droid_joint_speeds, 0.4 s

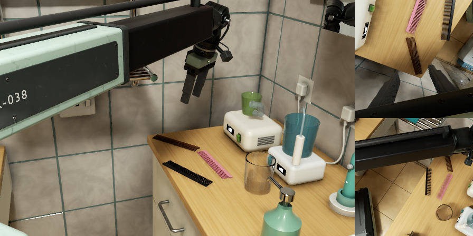R joints 2 363 14 -89 -86, 939 34 180, 3 24 -97, -99 10 0, 62. Torso joints 769. Camera -60 -388 584, 83 39 -41, 43 -90 3

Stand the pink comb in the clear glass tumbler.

[0.00, 0.000, 0.00, 0.00, 0.00, 0.44, -0.100]
